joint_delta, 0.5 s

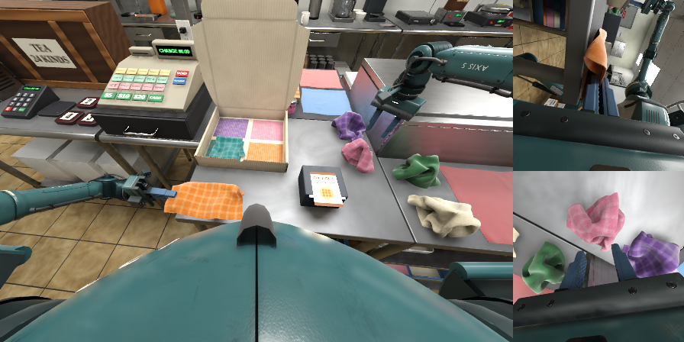R joints 106 47 -121 65 -72 77 -117, 560 -401 134, 0 0 -100, 77 63 0, 40. L joints 57 62 -105 71 0 82 -46, 374 262 27, -9 -99 -7, -1 -7 100, 3. Torso joints 434. Base. Head 0 52. Camera 105 0 495, 62 0 -79, 0 -100 0

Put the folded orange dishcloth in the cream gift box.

L499501500502500499499508 B500500500 E499500
